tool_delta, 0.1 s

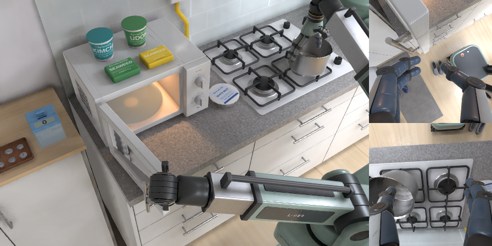R 478 892 1184, 0 100 0, -85 0 -53, 126, tips 0 -75 146, 12 74 147, -12 74 147. L -52 913 533, 0 90 43, 100 0 -1, 37, tips 0 27 145, 12 -26 147, -12 -26 146. Camera 2041, 0 74 67, 100 1 0

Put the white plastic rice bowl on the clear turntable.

R500500500500500500500 L541553501508488482499t500500500i500500500m500500500
